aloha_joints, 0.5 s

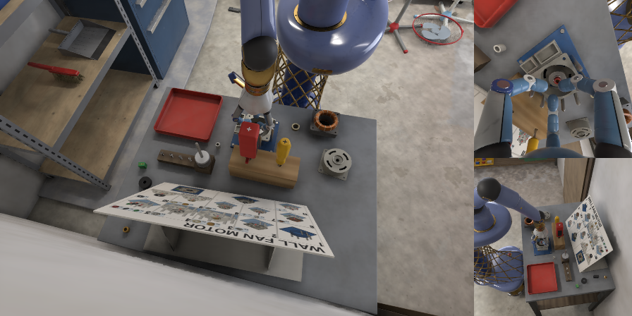R joints 49 39 34 123 -47 30 -94, 421 -131 79, 1 -2 -100, -44 90 -2, 20, tips 0 -18 132, 16 9 133, -16 9 133. Torso joints 594. Base. Camera 823 -60 688, -41 -14 -90, -23 97 -5
[0.849, 0.689, 0.599, 2.147, -0.829, 0.529, -1.644, 0.14, 0.000, -0.018, 0.132, 0.016, 0.009, 0.133, -0.016, 0.009, 0.133, 0.594, 0.000, 0.000, 0.000]

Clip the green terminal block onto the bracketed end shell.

[1.010, 0.765, 0.663, 1.913, -0.743, 0.702, -1.923, 0.14, 0.000, -0.017, 0.132, 0.016, 0.009, 0.133, -0.016, 0.009, 0.132, 0.594, 0.000, 0.000, 0.000]
